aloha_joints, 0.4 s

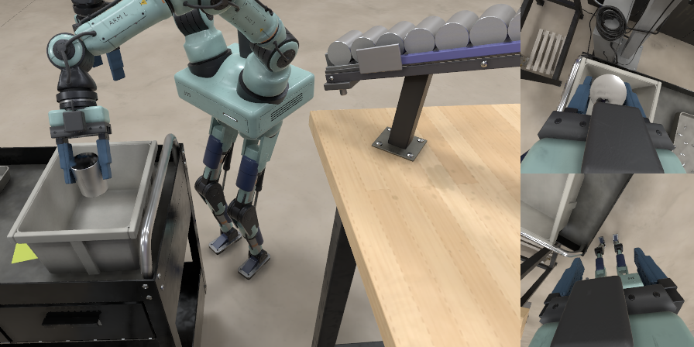R joints -33 20 -2 96 -20 72 37, 362 -35 1061, 0 0 -100, 0 -100 0, 94. L joints -10 39 1 75 -66 63 92, 576 244 1013, 36 51 -78, 81 -59 0, 55. Torso joints 335. Camera 752 856 1493, -55 -52 -66, -69 73 0
[-0.175, 0.674, 0.026, 1.304, -1.145, 1.097, 1.605, 0.58, -0.569, 0.351, -0.042, 1.671, -0.345, 1.251, 0.646, 1.00, 0.335]

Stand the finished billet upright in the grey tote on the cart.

[-0.155, 0.873, -0.024, 1.324, -1.281, 0.872, 1.728, 0.48, -0.569, 0.350, -0.042, 1.671, -0.345, 1.252, 0.646, 1.00, 0.335]
